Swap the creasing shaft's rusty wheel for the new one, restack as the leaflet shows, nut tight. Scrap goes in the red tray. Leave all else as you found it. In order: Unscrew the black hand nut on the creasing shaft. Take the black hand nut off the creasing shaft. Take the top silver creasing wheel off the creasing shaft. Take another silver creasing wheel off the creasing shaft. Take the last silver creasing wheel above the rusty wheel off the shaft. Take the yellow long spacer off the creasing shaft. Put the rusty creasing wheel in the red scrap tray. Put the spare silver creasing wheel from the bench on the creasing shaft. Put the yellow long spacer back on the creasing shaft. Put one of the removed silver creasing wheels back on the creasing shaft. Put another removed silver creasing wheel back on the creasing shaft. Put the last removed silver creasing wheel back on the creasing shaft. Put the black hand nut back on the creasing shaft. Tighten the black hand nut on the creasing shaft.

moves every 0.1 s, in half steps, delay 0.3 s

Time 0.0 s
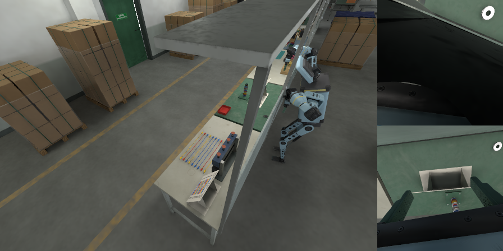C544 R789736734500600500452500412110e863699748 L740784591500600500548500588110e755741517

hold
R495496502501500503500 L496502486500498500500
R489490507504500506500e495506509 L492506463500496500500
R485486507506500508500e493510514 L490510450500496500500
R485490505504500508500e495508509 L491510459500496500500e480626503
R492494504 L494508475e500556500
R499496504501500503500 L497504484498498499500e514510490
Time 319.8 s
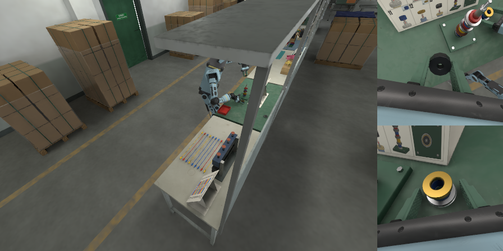C544 R680860736583555490489500401077e568822701 L701800822516588454406499465038e681768921

R487458502
R485450514500498500500
R482446526500496500500
R487444544500494500500
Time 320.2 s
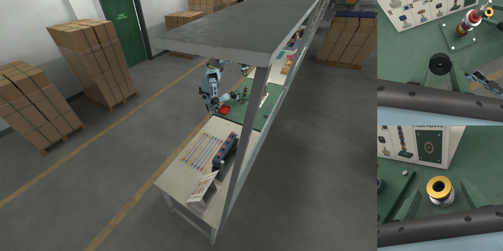C544 R677853736583555490489500401077e567819698 L701800822516588454406499465038e681768921

R491444561500492500500
R497448573500488500500
R501452577500486500500
R508456579500486500500
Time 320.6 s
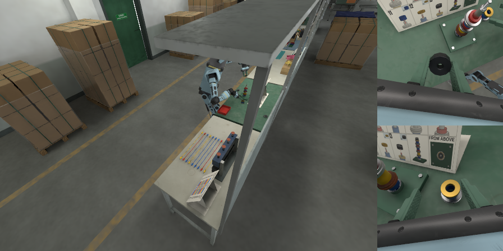C544 R674841745584555494493500400077e570818698 L701800822516588455406500465038e681768921

R516462580500488500500
R525468574500488500500
R532472564500490500504e563520543
R538478549500492500500
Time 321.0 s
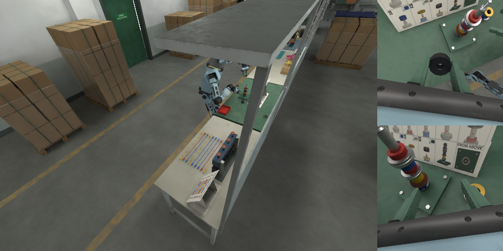C544 R675832760584555501502500400077e578821701 L701800822516588455406500465038e681768921

R540486536
R539492520500498500496
R538496511500498500493
R536498506
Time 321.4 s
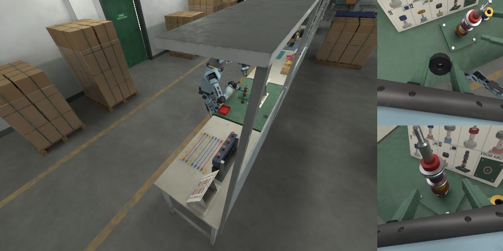C544 R683827773583555506508499400081e595825712 L701800822516588455406500465038e681768921

R535498504501500498497
R533498503
R530500500
R521500501
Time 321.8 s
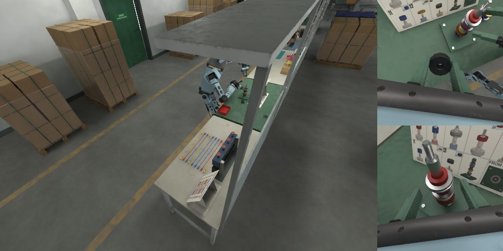C544 R691826775584555507509499400071e601824715 L701800822516588455406500465038e681768921

R515500501
hold
R503500499500500500503
hold
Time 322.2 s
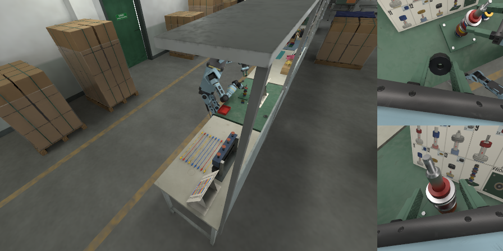C544 R696826775584554507509500400071e604824716 L701800822516588455406500465038e681768921

R500500500500500500496
hold
hold
hold
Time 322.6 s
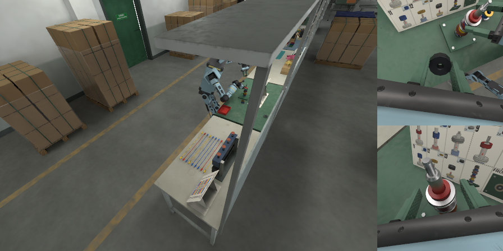C544 R697826775584554507509500400070e604824716 L701800822516588454406500465038e681768921

hold
R500500500500500500460
R500500500500500500460
R500500500500500500460
R500500500500500500490
R500500500500500500490
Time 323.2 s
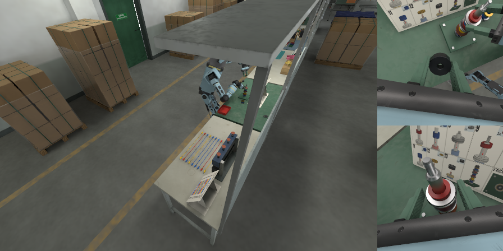C544 R697826775584554507509500400057e604824716 L701800822516588454406500465038e681768921

R500500500500500500490
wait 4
R500496500
R500492500
R500482500
R500476500
R500472500
R498470499
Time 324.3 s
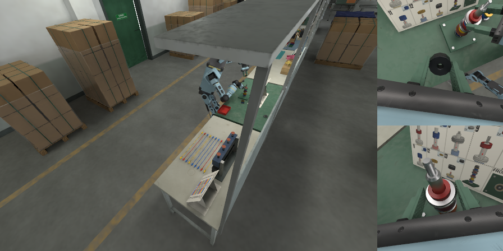C544 R697825775584555507509500400057e605823716 L701800822516588455406499465038e681768921

R498470499
R500472500
R502470501500500500490
R502472501500500500490e514496507
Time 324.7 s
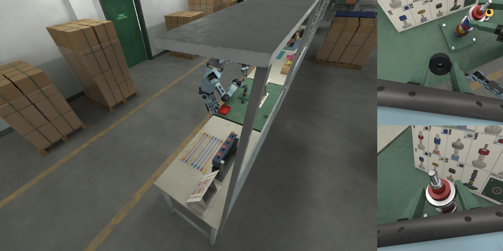C544 R697819775584554507509500400056e608821716 L701800822516588454406500465038e681768921

R502472501500500500490
R501472503
R502470501
R500470500
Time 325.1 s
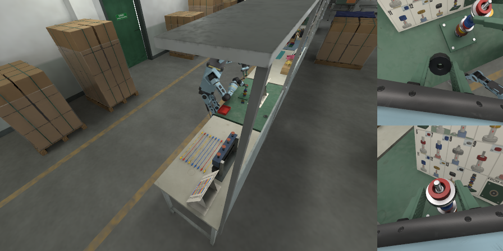C544 R697814775583555507509500400056e611819716 L701800822516588455406499465038e681768921

R500470500
R500472500
R501472498
R499472497
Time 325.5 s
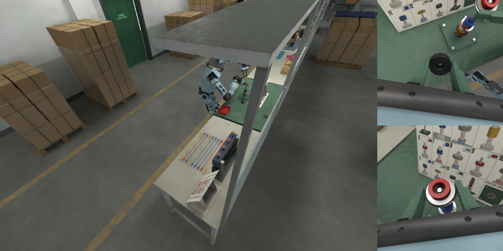C544 R697807775583555507509500400056e614817716 L701800822516588454406500465038e681768921

R495474490
R493476478501502498500
R487482466
R484490456500502500500
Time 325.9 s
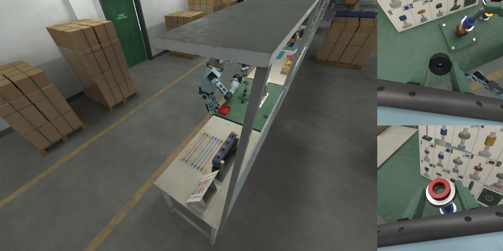C544 R697802775583555507509500400056e617814716 L701800822516588454406499465038e681768921

R481494447500504500500e465498466
R476496441500504500500e458500464
R475498434500506500500e451496459
R476500430500508500500
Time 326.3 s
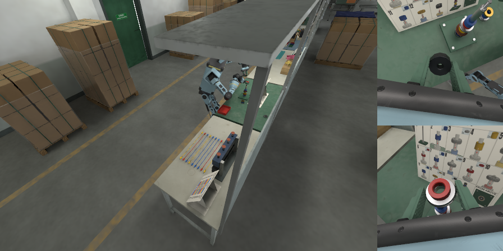C544 R694799767584555506507500400056e611812710 L701800822516587454406499465038e681768921

R476504430500508500500
R475510432500508500500
R476514430500510500500
R476518430498512499500
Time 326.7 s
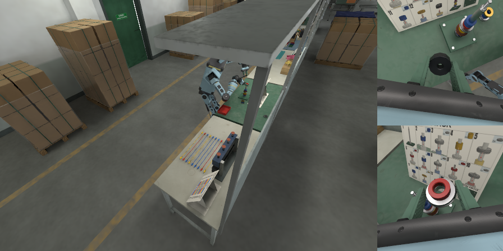C544 R689798752584555502503500400056e600811700 L701800822516587454406500465038e681768921

R476524434498512499500e432496476
R478530437500510500500e430498482
R479538440500512500500
R480544442500512500500
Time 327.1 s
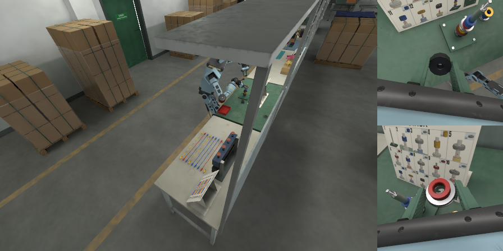C544 R684802738584555496495499400056e586809694 L701800822516587454406499465038e681768921

R481548447500512500500
R481552451500512500500
R485558459500512500500
R487562466500512500500
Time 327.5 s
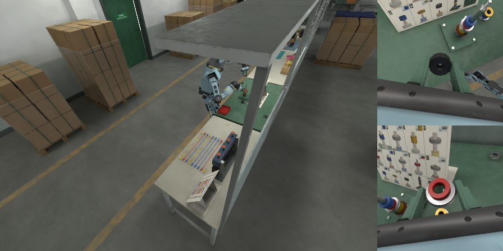C544 R679811725583555489487500401056e572808690 L701800822516588454406499465038e681768921

R489566471500510500500
R490568473498510499500e469522515
R491568478498508499500e474526519
R491570484500508500500
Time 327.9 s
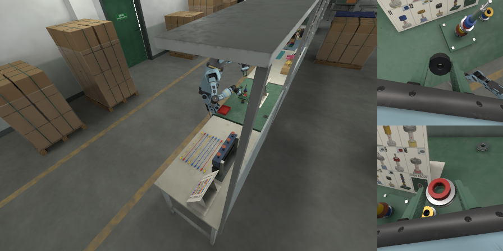C544 R676824716582555482478500402056e563809691 L701800822516588454406499465038e681768921

R493566489500508500500
R496564492500506500500
R498558495
R496552499500502500500
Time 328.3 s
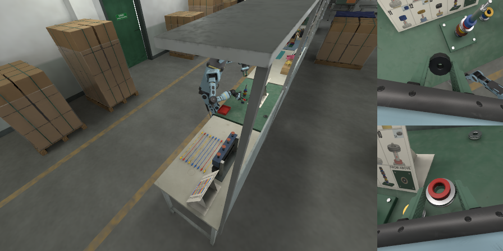C544 R675839712580555477472499404056e559815695 L701800822516588454406500465038e681768921

R498544499
R500536500500502500500
R500528500
R499522502
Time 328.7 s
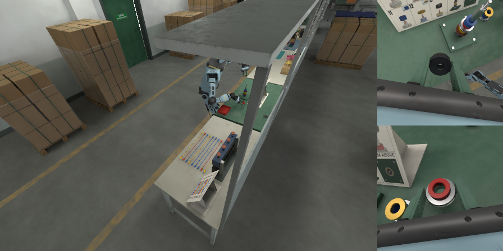C544 R674851711580555475470500405056e557819699 L701800822516588455406500465038e681768921

R500514500
R499508497
R499504497
hold
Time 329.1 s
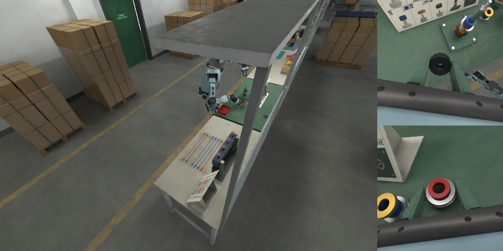C544 R674857711580555474469499405056e557821701 L701800822516588455406500465038e681768921

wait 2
R499500502
R500502500
R500504500
R500504500501500498500
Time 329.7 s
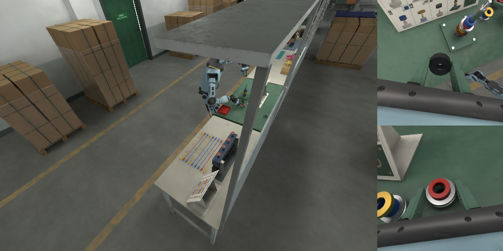C544 R674858710580555474469499405056e557821701 L701800822516588455406499465038e681768921

R499504502
R500506500
R500506500
R500504500e499508508
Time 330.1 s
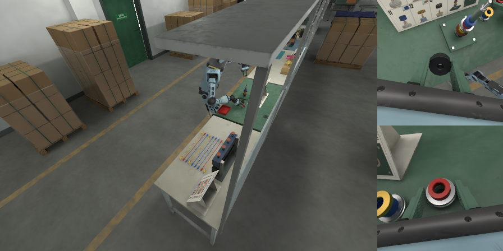C544 R674859710580554474469500405056e557822702 L701800822516588455406499465038e681768921

R499504502
R498504499
R498504499
R498506499
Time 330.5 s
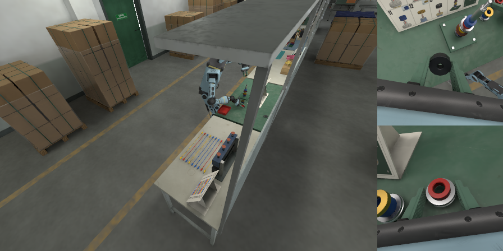C544 R674861710580554474469500405056e557823703 L701800822516588455406499465038e681768921

R500500500500500500500
hold
hold
hold
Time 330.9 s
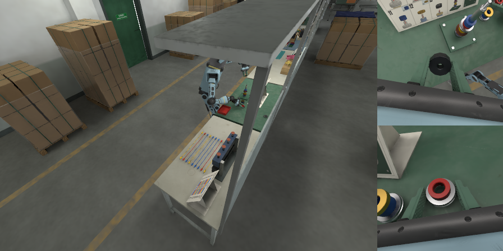C544 R674861710580554474469500405056e556823703 L701800822516588454406500465038e681768921

hold
hold
R500500500499500502516
hold
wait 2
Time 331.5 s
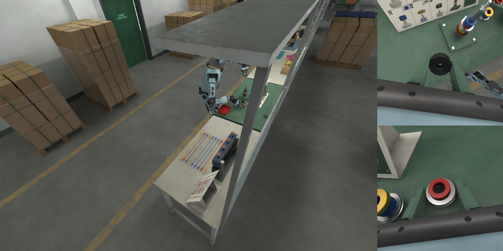C544 R674861710580554474469500405060e557823703 L701800822516588454406499465038e681768921

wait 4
R498496499
R496490501500500500505
R493480502
R492472504
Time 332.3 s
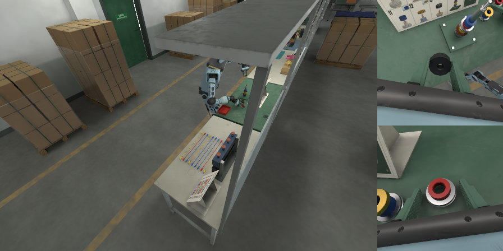C544 R674861710580554474469500405072e557823703 L701800822516588454406499465038e681768921

R490464505
R486458510
R486454523
R489456538500498500500
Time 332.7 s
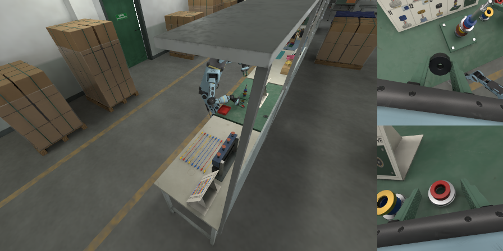C544 R672855711580554474469500405077e556820701 L701800822516588454406499465038e681768921

R495460557500494500500
R497468573500488500500
R501474581500486500500e519524517
R504478584500484500500e524528523
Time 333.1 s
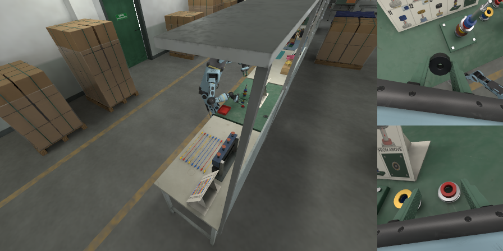C544 R670846719580555476471500404077e556819699 L701800822516588455406500465038e681768921

R510482586500480500500e530526523
R512484587500478500500
R514490588500478500500
R518490587500480500504
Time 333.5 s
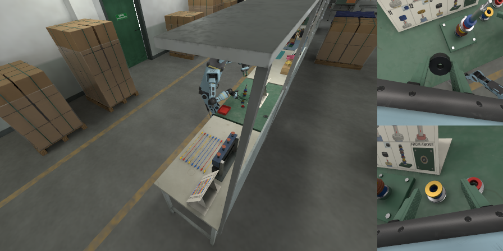C544 R671841737583554486483500401077e561824704 L701800822517587454406500465038e681768921

R523492585500480500500
R526492581502482501497
R530494576502486501500
R535496570500488500500e554524545
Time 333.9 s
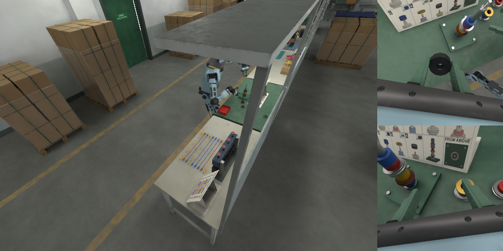C544 R674838755584554498498499400081e571829709 L701800822516588455406500465038e681768921

R537496558500492500500
R538496543500494500500
R537496526
R537500515500498500496
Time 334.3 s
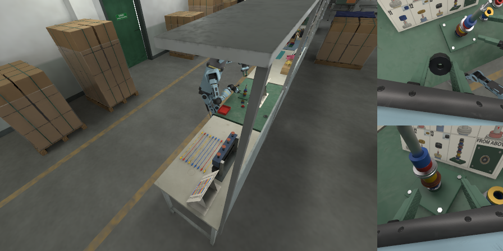C544 R682838770583555506507500400078e582834718 L701800822516588455406499465038e681768921

R535502508
R535500504500500500497
R531500502
R529498502
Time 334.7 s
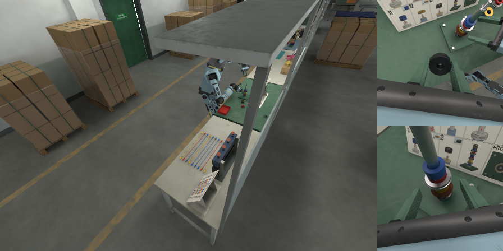C544 R689837774583555507509499400074e589834721 L701800822516588455406500465038e681768921

R523500502
R515500501
R506500500
R502500501501500498503
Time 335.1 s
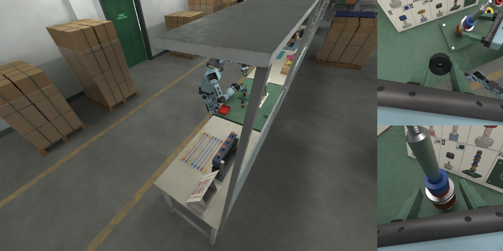C544 R696837775583555507509499400071e595833724 L701800822516588455406500465038e681768921

hold
R499500497500500500496
hold
R500500500
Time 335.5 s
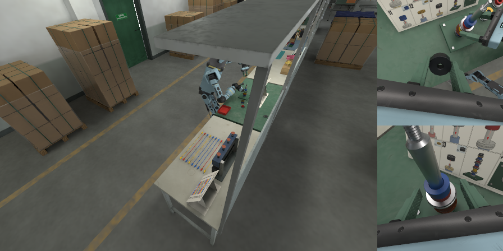C544 R697837775584554507509500400074e595833724 L701800822516588454406499465038e681768921

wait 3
Re505494493
Re517476470
Re527458454
Re530450451
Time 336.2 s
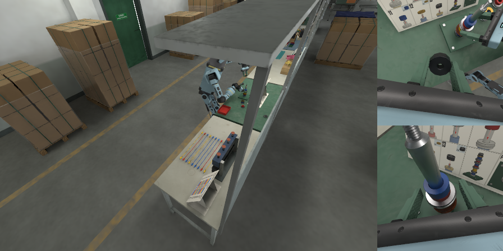C544 R697837775584554507509500400070e596833723 L701800822516588454406499465038e681768921

Re531448456
Re532448458
Re532446463
Re533446467
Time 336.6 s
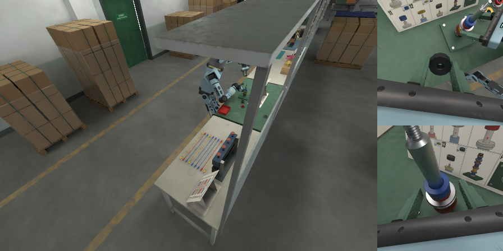C544 R697837775584554507509499400070e602823714 L701800822516588455406500465038e681768921

Re533444473
R500500500e532444475
Re525454483
hold
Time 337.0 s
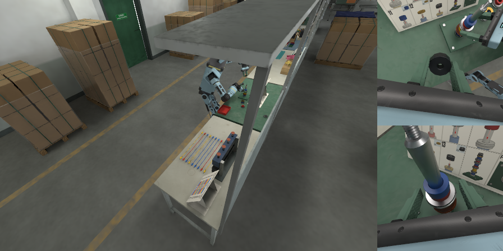C544 R697837775584554507508499400070e609812707 L701800822516588455406500465038e681768921

hold
hold
hold
R500498500500500500497
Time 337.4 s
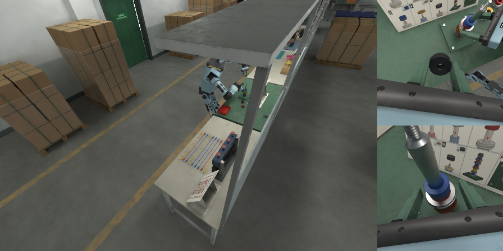C544 R697837775584554507509500400070e612806705 L701800822516588454406500465038e681768921

hold
hold
hold
hold
